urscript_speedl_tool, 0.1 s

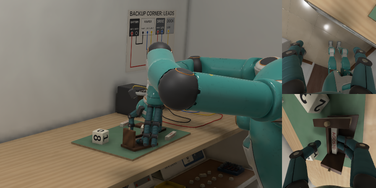R 8 512 1663, -31 91 29, 65 42 -63, 42, tips 0 -30 146, 12 29 146, -12 29 147. L 60 403 1321, 0 100 0, 20 0 98, 126, tips 0 75 145, 12 -74 147, -12 -74 147. Camera 564, 1 21 98, 100 -5 0

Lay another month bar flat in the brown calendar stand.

speedl(in_tool([0.009, -0.004, -0.099, 0.07, 0.07, 0.06]), a=5) # right
rq_move(171) # right
set_thumb([0.000, 0.000, 0.000]) # right
set_index([0.000, 0.000, 0.000]) # right
set_middle([0.000, -0.009, -0.001]) # right
speedl(in_tool([0.000, 0.000, 0.000, 0.00, 0.00, 0.00]), a=5) # left
rq_move(0) # left
set_thumb([0.000, 0.000, 0.000]) # left
set_index([0.000, 0.000, 0.000]) # left
set_middle([0.000, 0.000, 0.000]) # left
